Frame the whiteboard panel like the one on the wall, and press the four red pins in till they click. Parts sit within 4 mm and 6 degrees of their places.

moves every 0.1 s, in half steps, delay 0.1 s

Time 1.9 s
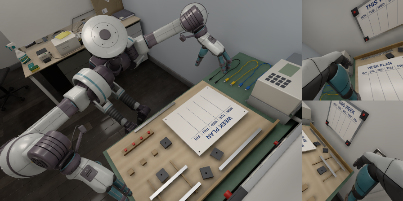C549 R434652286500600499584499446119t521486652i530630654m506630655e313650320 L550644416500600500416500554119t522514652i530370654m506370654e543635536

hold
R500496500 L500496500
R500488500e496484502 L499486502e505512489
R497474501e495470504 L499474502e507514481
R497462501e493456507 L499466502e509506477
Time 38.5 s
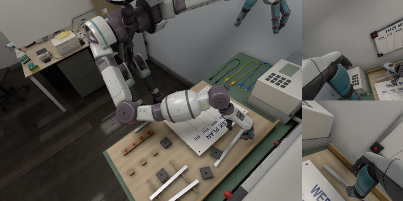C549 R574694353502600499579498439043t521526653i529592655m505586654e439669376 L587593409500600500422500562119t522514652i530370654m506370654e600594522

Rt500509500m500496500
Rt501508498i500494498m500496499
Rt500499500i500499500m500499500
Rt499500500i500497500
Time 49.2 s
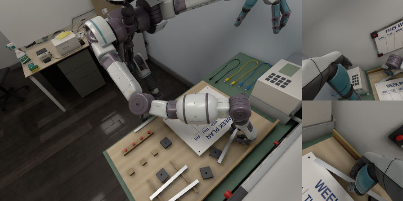C549 R575706354469592525573539444022t521536653i530579654m506579654e460660383 L587593409500600500422500562119t522514652i530370654m506370654e600594522

R491498506506508509500e510486500
R488498508502510502500e487502491
R484498509500512500500
R486500512500512500500
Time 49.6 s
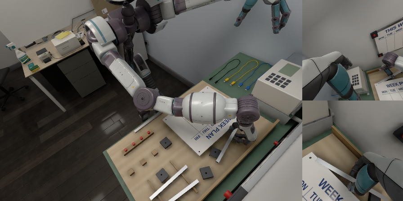C549 R573705356463587532566549443022t521536653i530579654m506579654e465656384 L587593409500600500422500562119t522514652i530370654m506370654e600594522

R488500512500512500500
R488500512500512500500
R487500514500512500500
R487500514500512500500
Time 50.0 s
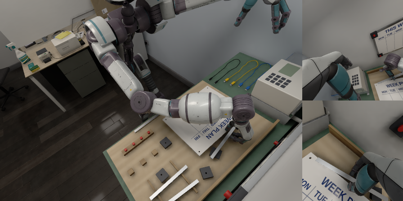C549 R570705358466587535561549437022t521536653i530579654m506579654e460659382 L587593409500600500422500562119t522514652i530370654m506370654e600594522

R488500512500512500500
R488500510502512500500
R490500510502510500500
R492498509500506500500
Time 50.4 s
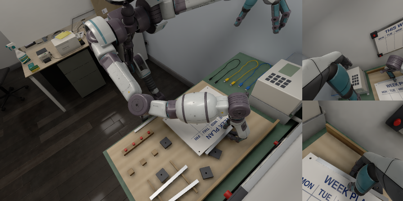C549 R568705361470587538555548432022t521536653i530579654m506579654e457662382 L587593409500600500422500562119t522514652i530370654m506370654e600594522

hold
hold
hold
R506482491494500497500t500499500i500501500m500501500
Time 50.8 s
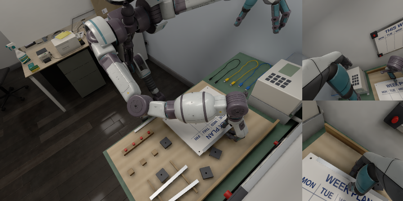C549 R567705362471588539553548430022t521536653i530579654m506579654e455664381 L587593409500600500422500562119t522514652i530370654m506370654e600594522

R507462483487500491500
R488444475477500483500
R459444472470500478500
R430462460475500481500
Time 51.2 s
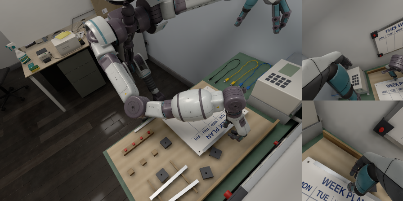C549 R566697357479594528557535425024t521536653i530580654m506580654e452663379 L587594410500600500422500562119t522514652i530370654m506370654e600594522

R414488447486500489500e397516464
R408506438493500493500e398512468
R408508438495500495500e399510475
R408506440493500495500e402510481
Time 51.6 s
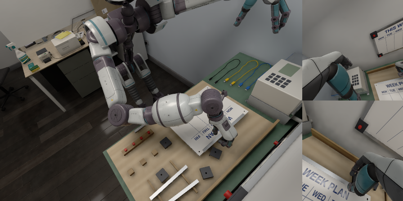C549 R549694346488598517559521422024t521536653i530580654m506580654e431666371 L587593409500600500422500563119t522514652i530370654m506370654e600594522

R408504440491500494500e401508483
R408504440493500495500e403506488
R408506440493500495500e404504492
R408504438493500495500e403500494
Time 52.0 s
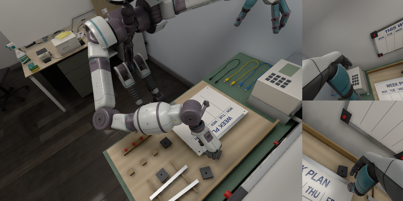C549 R530695333492599511560514421024t521536653i530580654m506580654e410668368 L587593410500600500422500562119t522514652i530370654m506370654e600594522

R408506440493500495500e403498498
R409506442491500494500e406498502
R410502440491500492500e407494505
R410506440493500493500e409492507
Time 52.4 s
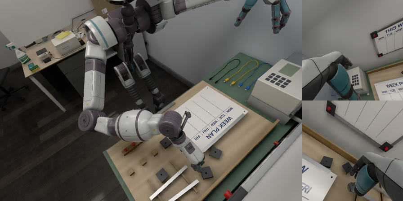C549 R512696319497600505560506420024t521536653i530580654m506580654e390668367 L587593409500600500422500563119t522514652i530370654m506370654e600594522

R412504440493502495500
R428502452493500495500
R447504466494500497500
R471502482
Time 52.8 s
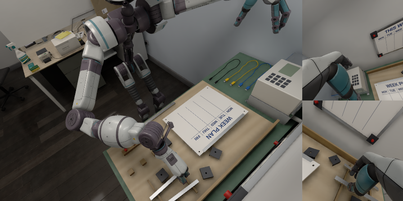C549 R495697308501600500560499420024t521536653i530580654m506580654e372666369 L587593409500600500422500563119t522514652i530370654m506370654e600594522

hold
hold
hold
R500518498498500498500
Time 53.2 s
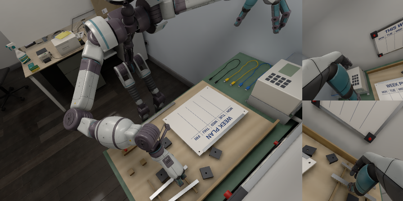C549 R493697307501600499560499420024t521536653i530580654m506580654e369666370 L587593409500600500422500562119t522514652i530370654m506370654e600594522

R500536500496500497500
R498548502496500497500
R500546500
R500538500
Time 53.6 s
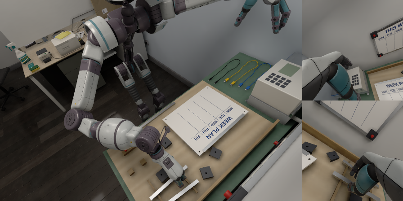C549 R493705306503600497560496420024t521536653i530580654m506580654e368668371 L587593409500600500422500563119t522514652i530370654m506370654e600594522

R502524500
R500512500
hold
hold
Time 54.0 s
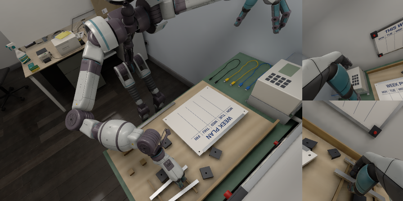C549 R493709306503600497560496420024t521536653i530580654m506580654e368671372 L587593409500600500422500562119t522514652i530370654m506370654e600594522

hold
Rt500504500i500498500m500497500
Rt500505500i500497500m500495500
Rt500505500
Rt500505500i500497500m500495500
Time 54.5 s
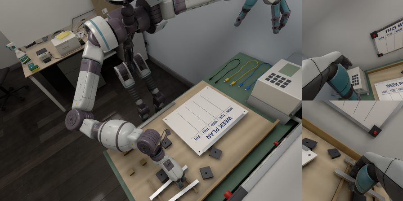C549 R493709306503600497560496420018t521539653i530578654m506577654e368671372 L587593409500600500422500562119t522514652i530370654m506370654e600594522

Rt500504500i500497500m500495500
Rt500502500i500497500m500499500
Rt500499500i500496501m500501500
Ri500499500
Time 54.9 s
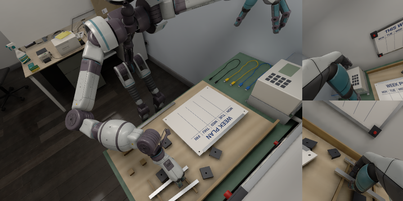C549 R493709306503600497560496420013t521541654i530575654m506574655e368671372 L587593409500600500422500562119t522514652i530370654m506370654e600594522

Rt501509498i500497499m500496499
Rt502517495i500493497m500493498
Rt502522493i499489496m500491497
hold
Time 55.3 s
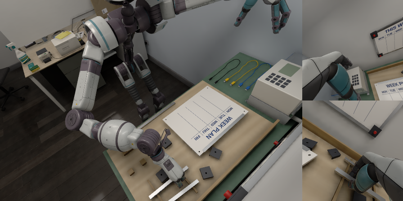C549 R493709306503600497560496420011t522543653i530574654m506574655e368671372 L587593409500600500422500562119t522514652i530370654m506370654e600594522

Ri499488496
hold
hold
R500484500
R500462500e498482489
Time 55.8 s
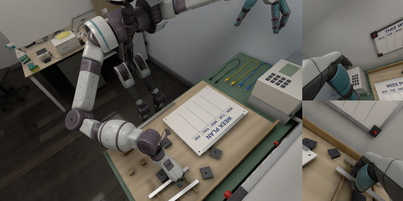C549 R493709306503600497560496420008t522545653i529574654m505573655e368671372 L587593409500600500422500562119t522514652i530370654m506370654e600594522

R502432500e501470484
R508416512500502500500
R529426540500510500500
R548456570500520500500
